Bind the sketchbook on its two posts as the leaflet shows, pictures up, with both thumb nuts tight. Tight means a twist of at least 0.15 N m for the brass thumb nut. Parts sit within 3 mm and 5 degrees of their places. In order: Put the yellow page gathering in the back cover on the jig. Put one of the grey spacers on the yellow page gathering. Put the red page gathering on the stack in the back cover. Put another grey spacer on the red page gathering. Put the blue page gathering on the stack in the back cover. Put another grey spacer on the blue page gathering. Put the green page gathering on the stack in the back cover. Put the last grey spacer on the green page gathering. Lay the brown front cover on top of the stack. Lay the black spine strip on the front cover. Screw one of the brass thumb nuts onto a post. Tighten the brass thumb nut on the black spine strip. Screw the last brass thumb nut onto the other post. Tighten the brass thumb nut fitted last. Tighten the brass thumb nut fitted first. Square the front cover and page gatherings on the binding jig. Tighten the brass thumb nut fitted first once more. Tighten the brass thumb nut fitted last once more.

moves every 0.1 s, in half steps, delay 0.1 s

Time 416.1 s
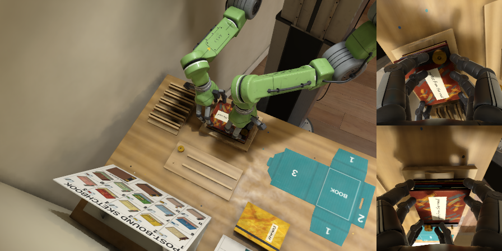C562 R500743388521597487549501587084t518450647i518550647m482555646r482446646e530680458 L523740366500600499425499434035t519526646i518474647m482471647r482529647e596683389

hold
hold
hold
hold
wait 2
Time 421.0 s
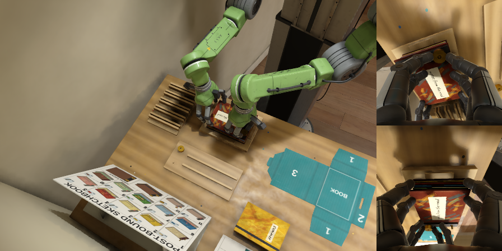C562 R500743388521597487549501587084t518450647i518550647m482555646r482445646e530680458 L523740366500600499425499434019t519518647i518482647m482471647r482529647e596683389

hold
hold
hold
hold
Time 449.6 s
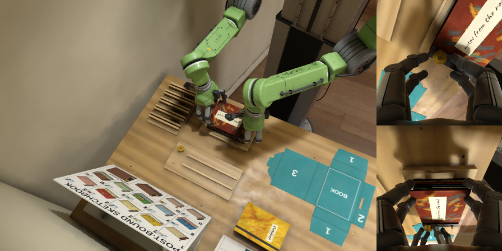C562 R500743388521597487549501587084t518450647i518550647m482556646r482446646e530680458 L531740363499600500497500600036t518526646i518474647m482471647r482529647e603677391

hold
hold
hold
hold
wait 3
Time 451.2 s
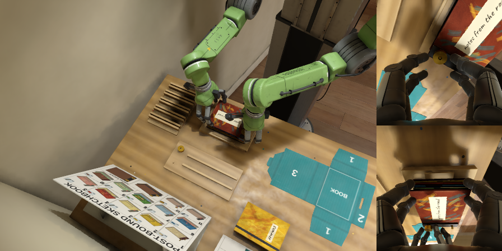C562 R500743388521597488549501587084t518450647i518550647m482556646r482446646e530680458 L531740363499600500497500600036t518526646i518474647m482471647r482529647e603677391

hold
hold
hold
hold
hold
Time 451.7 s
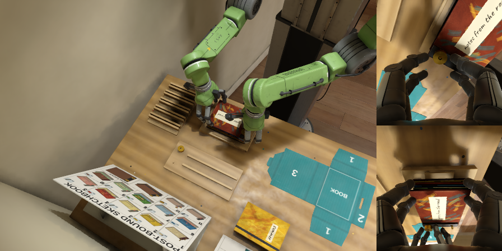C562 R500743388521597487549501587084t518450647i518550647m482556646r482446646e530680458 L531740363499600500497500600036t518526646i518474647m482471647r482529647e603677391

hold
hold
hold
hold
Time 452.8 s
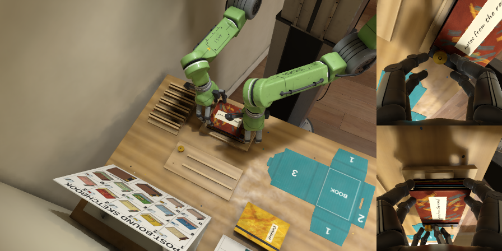C562 R500743388521597487549501587084t518450647i518550647m482556646r482446646e530680458 L531740363499600500497500600036t518526646i518474647m482471647r482529647e603677391

hold
hold
hold
hold
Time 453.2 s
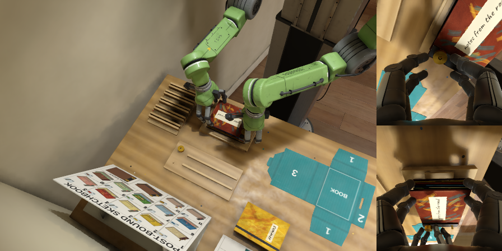C562 R500743388521597487549501587084t518450647i518550647m482556646r482446646e530680458 L531740363499600500497500600036t518526646i518474647m482471647r482529647e603677391

hold
hold
hold
hold
hold
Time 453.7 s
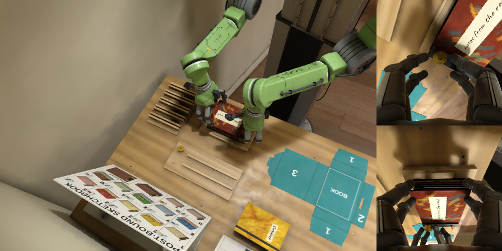C562 R500743388521597487549501587084t518450647i518550647m482556646r482446646e530680458 L531740363499600500497500600036t518526646i518474647m482471647r482529647e603677391

hold
hold
hold
hold
hold
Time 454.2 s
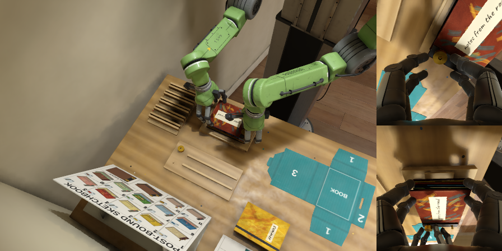C562 R500743388521597487549501587084t518450647i518550647m482556646r482446646e530680458 L531740363499600500497500600036t518526646i518474647m482471647r482529647e603677391

hold
hold
hold
hold
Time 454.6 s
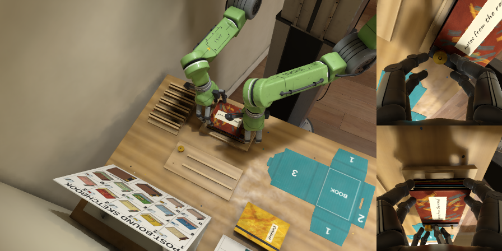C562 R500743388521597487549501587084t518450647i518550647m482556646r482446646e530680458 L531740363499600500497500600036t518526646i518474647m482471647r482529647e603677391

hold
hold
hold
hold
hold
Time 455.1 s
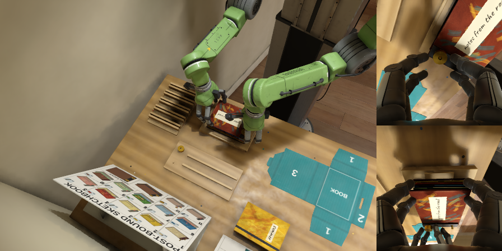C562 R500743388521597487549501587084t518450647i518550647m482556646r482446646e530680458 L531740363499600500497500600036t518526646i518474647m482471647r482529647e603677391

hold
hold
hold
hold
hold
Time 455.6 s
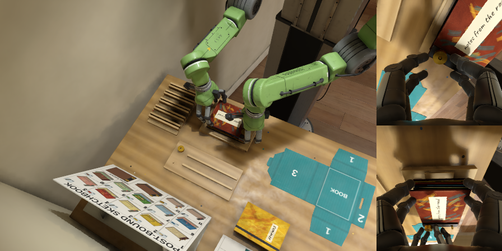C562 R500743388521597487549501587084t518450647i518550647m482556646r482446646e530680458 L531740363499600500497500600036t518526646i518474647m482471647r482529647e603677391

hold
hold
hold
hold
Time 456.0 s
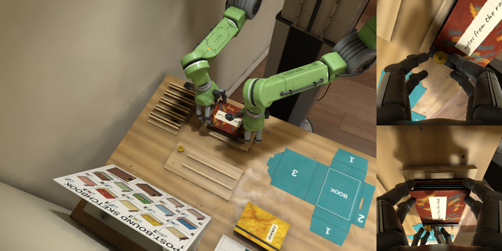C562 R500743388521597487549501587084t518450647i518550647m482556646r482446646e530680458 L531740363499600500497500600036t518526646i518474647m482471647r482529647e603677391

hold
hold
hold
hold
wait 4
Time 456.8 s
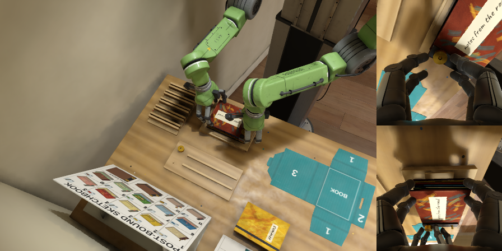C562 R500743388521597487549501587084t518450647i518550647m482556646r482446646e530680458 L531740363499600500497500600036t518526646i518474647m482471647r482529647e603677391

hold
hold
hold
hold
hold
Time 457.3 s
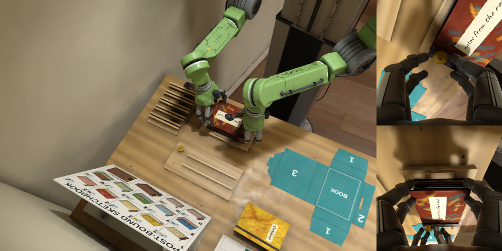C562 R500743388521597487549501587084t518450647i518550647m482556646r482446646e530680458 L531740363499600500497500600036t518526646i518474647m482471647r482529647e603677391

hold
hold
hold
hold
hold
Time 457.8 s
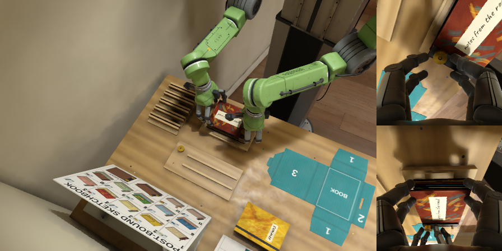C562 R500743388521597487549501587084t518450647i518550647m482556646r482446646e530680458 L531740363499600500497500600036t518526646i518474647m482471647r482529647e603677391

hold
hold
hold
hold
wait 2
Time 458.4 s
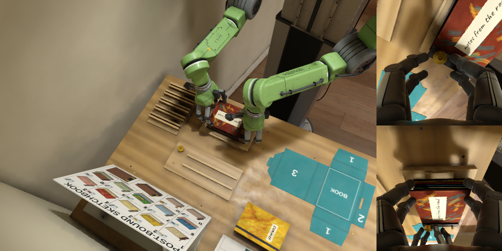C562 R500743388521597487549501587084t518450647i518550647m482556646r482446646e530680458 L531740363499600500497500600036t518526646i518474647m482471647r482529647e603677391

hold
hold
hold
hold
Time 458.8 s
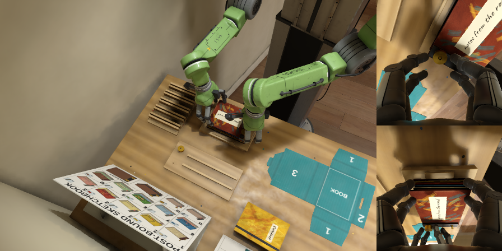C562 R500743388521597487549501587084t518450647i518550647m482556646r482446646e530680458 L531740363499600500497500600036t518526646i518474647m482471647r482529647e603677391

hold
hold
hold
hold
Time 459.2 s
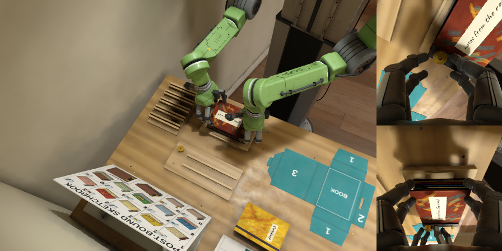C562 R500743388521597487549501587084t518450647i518550647m482556646r482446646e530680458 L531740363499600500497500600036t518526646i518474647m482471647r482529647e603677391

hold
hold
hold
hold
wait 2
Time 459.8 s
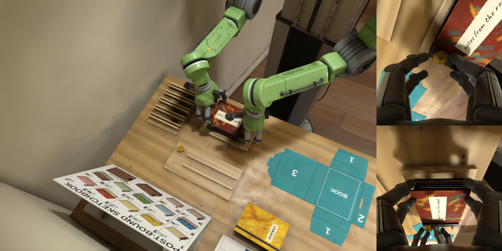C562 R500743388521597487549501587084t518450647i518550647m482556646r482446646e530680458 L531740363499600500497500600036t518526646i518474647m482471647r482529647e603677391

hold
hold
hold
hold
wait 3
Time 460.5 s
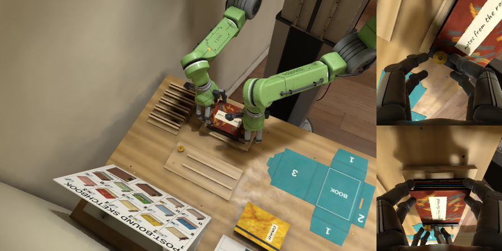C562 R500743388521597487549501587084t518450647i518550647m482556646r482446646e530680458 L531740363499600500497500600036t518526646i518474647m482471647r482529647e603677391

hold
hold
hold
hold
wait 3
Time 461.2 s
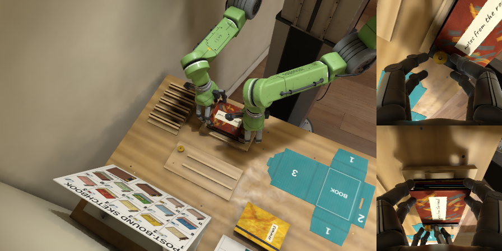C562 R500743388521597487549501587084t518450647i518550647m482556646r482446646e530680458 L531740363499600500497500600036t518526646i518474647m482471647r482529647e603677391

hold
hold
hold
hold
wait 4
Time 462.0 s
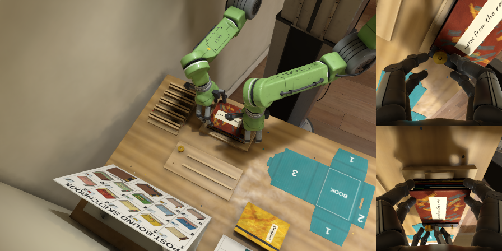C562 R500743388521597487549501587084t518450647i518550647m482556646r482446646e530680458 L531740363499600500497500600036t518526646i518474647m482471647r482529647e603677391

hold
hold
hold
hold
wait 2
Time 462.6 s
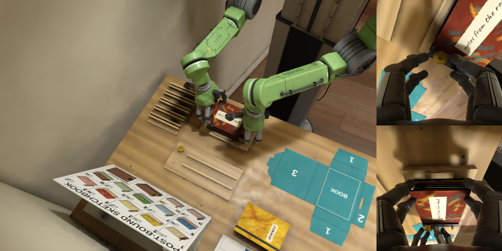C562 R500743388521597487549501587084t518450647i518550647m482556646r482446646e530680458 L531740363499600500497500600036t518526646i518474647m482471647r482529647e603677391

hold
hold
hold
hold
hold
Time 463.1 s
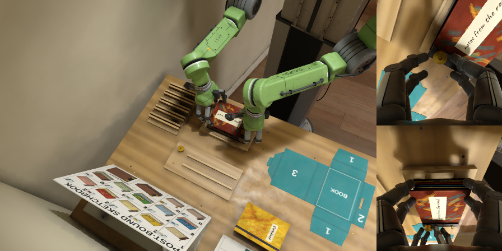C562 R500743388521597487549501587084t518450647i518550647m482556646r482446646e530680458 L531740363499600500497500600036t518526646i518474647m482471647r482529647e603677391

hold
hold
hold
hold
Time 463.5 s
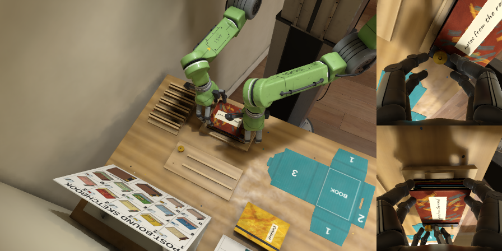C562 R500743388521597487549501587084t518450647i518550647m482556646r482446646e530680458 L531740363499600500497500600036t518526646i518474647m482471647r482529647e603677391

hold
hold
hold
hold
hold
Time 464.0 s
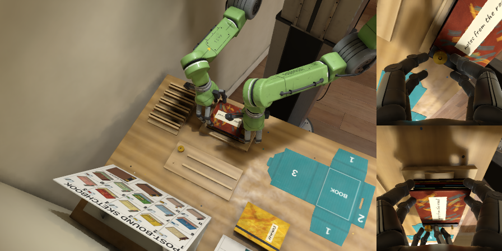C562 R500743388521597487549501587084t518450647i518550647m482556646r482446646e530680458 L531740363499600500497500600036t518526646i518474647m482471647r482529647e603677391

hold
hold
hold
hold
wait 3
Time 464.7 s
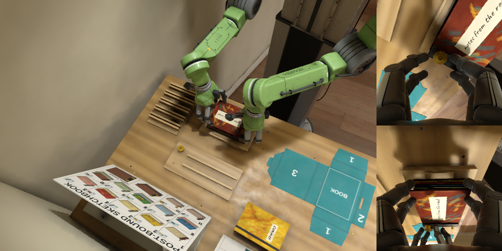C562 R500743388521597487549501587084t518450647i518550647m482556646r482446646e530680458 L531740363499600500497500600036t518526646i518474647m482471647r482529647e603677391

hold
hold
hold
hold
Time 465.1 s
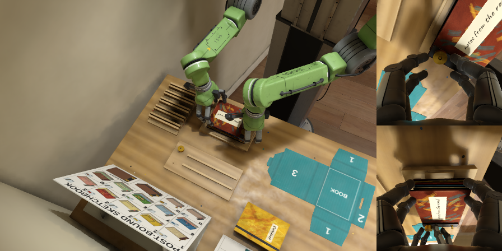C562 R500743388521597487549501587084t518450647i518550647m482556646r482446646e530680458 L531740363499600500497500600036t518526646i518474647m482471647r482529647e603677391

hold
hold
hold
hold
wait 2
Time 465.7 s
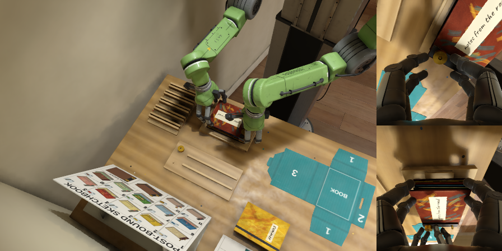C562 R500743388521597487549501587084t518450647i518550647m482556646r482446646e530680458 L531740363499600500497500600036t518526646i518474647m482471647r482529647e603677391

hold
hold
hold
hold
hold
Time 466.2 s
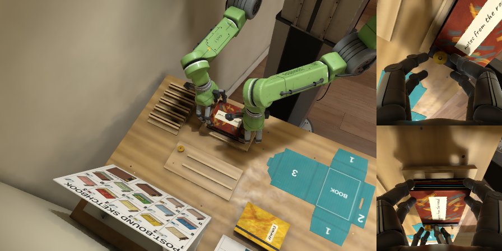C562 R500743388521597487549501587084t518450647i518550647m482556646r482446646e530680458 L531740363499600500497500600036t518526646i518474647m482471647r482529647e603677391

hold
hold
hold
hold
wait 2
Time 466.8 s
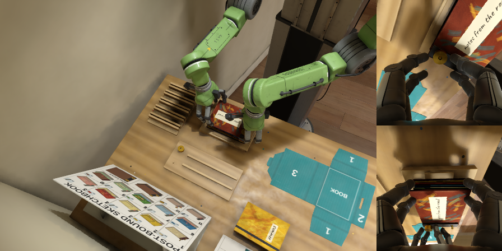C562 R500743388521597488549501587084t518450647i518550647m482556646r482446646e530680458 L531740363499600500497500600036t518526646i518474647m482471647r482529647e603677391

hold
hold
hold
hold
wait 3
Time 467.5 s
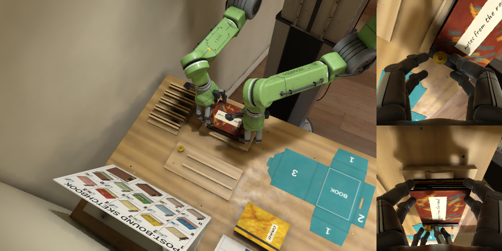C562 R500743388521597487549501587084t518450647i518550647m482556646r482446646e530680458 L531740363499600500497500600036t518526646i518474647m482471647r482529647e603677391

hold
hold
hold
hold
hold
